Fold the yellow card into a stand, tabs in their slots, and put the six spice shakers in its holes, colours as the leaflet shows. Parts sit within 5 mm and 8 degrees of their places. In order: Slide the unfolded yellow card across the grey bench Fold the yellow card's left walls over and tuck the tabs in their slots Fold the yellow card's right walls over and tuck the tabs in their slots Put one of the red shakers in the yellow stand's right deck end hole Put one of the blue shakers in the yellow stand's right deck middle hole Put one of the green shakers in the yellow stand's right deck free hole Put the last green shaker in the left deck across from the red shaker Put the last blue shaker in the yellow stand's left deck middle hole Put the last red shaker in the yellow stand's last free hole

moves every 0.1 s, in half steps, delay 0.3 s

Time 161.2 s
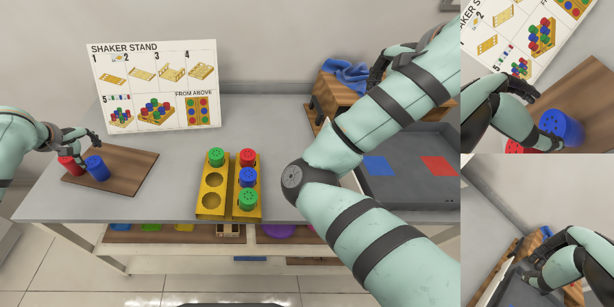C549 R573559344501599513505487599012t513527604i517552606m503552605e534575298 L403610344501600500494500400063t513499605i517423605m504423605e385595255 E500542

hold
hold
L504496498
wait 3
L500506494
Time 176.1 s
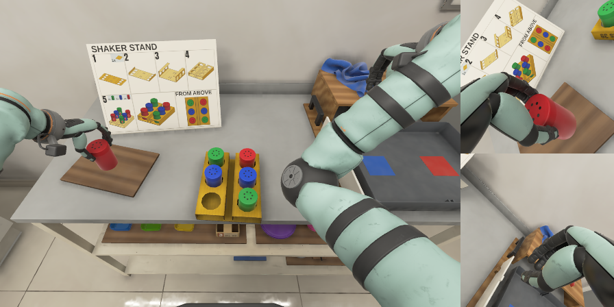C549 R573559344501599513505487599012t513527604i517552606m503552605e534575298 L425597336499600500462499408040t513486604i518434605m503434605e383589260 E500542

L619498479498538498500i499523494e542512552
L617500475500536498500t503467490m501512497e544512552
L616500469500530498500e548512548
L616504467500522498500e554514549
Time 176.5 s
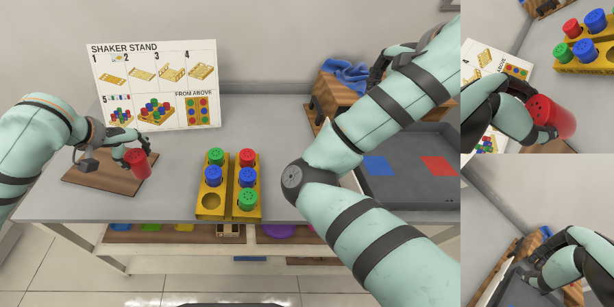C549 R573559344501599513505487599012t513527604i517552606m503552605e534575298 L450598329499600500438499422039t513486604i518434605m503434605e390591269 E500542

L612506469500516498500t502468490i499522494e560514547
L595506474e558514539
L577504481e551510530
L555502486e537508520
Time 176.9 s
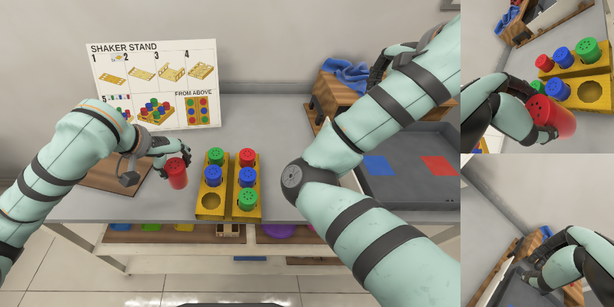C549 R573558344501599513505487599012t513527604i517552606m503552605e534575298 L474599322499600500425499434039t513486604i518435605m503434605e401593278 E500542

L532500491t503469491i499521495
L514498495
L504498496
hold
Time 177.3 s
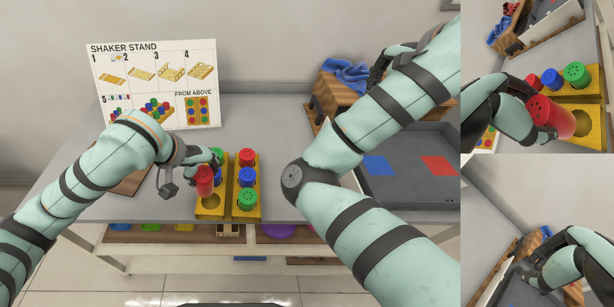C549 R573559344501599513505487599012t513527604i517552606m503552605e534575298 L486600319499600500424499435039t512486604i518435605m503434605e409595283 E500542

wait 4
L500498498
hold
hold
hold
L502514496
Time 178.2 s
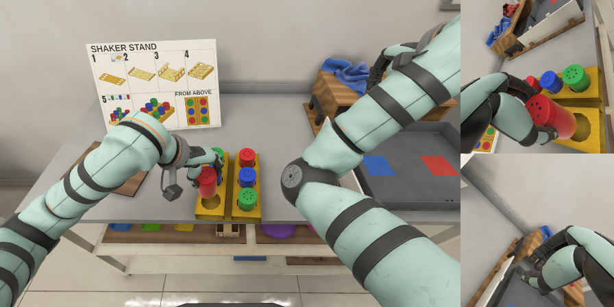C549 R573559344501599513505487599012t513527604i517552606m503552605e534575298 L487601319500600500424500435039t512486604i518435605m503434605e410595283 E500542

L504532496
L504540496
L502546496
L502548496m501511497e510536466
L502546496e511534468
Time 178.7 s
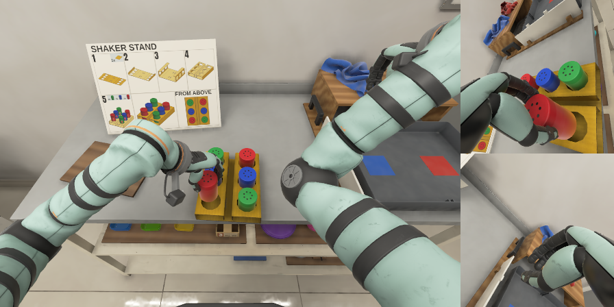C549 R573559344501599513505487599012t513527604i517552606m503552605e534575298 L487607318500600500424500435039t512486604i518435605m503434605e410599279 E500542

L502538496t504469491e507524474
L502530494e505518480
L502520496e505512486
L500514498
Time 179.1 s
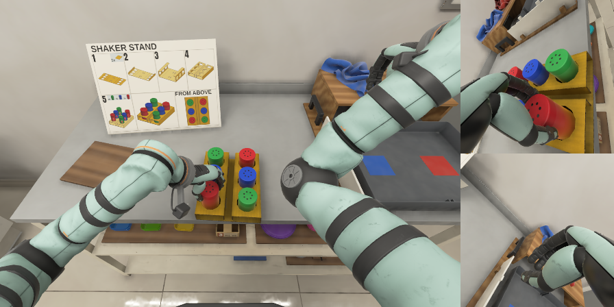C549 R573559344501599513505487599012t513527604i517552606m503552605e534575298 L488617318500600499424500435039t512486604i519435605m503434605e412606273 E500542

L500506498
hold
hold
hold
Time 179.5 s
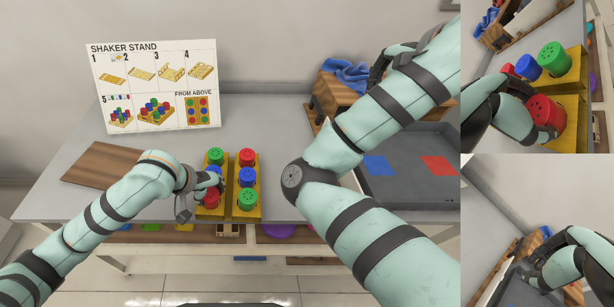C549 R573559344501599513505487599012t513527604i517552606m503552605e534575298 L488621318500600500424500435039t513487604i519435605m503435605e412608270 E500542

Lt501484497i499511498m500506499
Lt500499500i500500501m500501500
Lt500501500i500499500m500499500
Lt500501500i500498500m500498500
Lt500501500i500498500m500498500
Lt500502500i500497500m500497500
Lt500508500i500492500m500492500
Lt500510500i499490500m500490500
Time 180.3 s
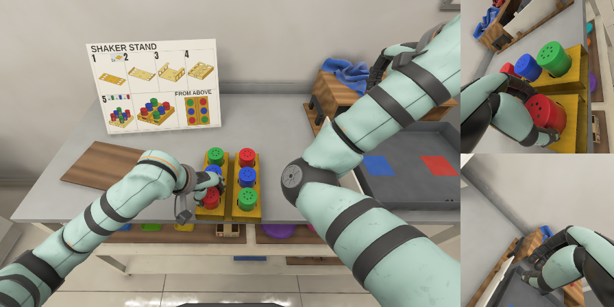C549 R573559344501599513505487599012t513527604i517552606m503552605e534575298 L488621318500600500424500435045t513490605i519432606m503432605e412608270 E500542

Lt500508500i499494500m500493500
Lt500503500
L500488498
L500474500
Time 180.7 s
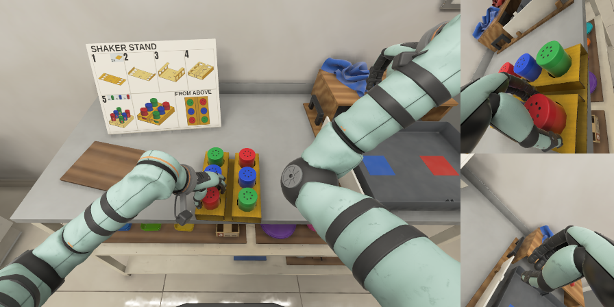C549 R573559344501599513505487599012t513527604i517552606m503552605e534575298 L488621318500600500424500435063t513498605i518423606m503423605e412608270 E500542

L500456502
L500436502
L489418512500498500500
L469404529500494500500e482438551
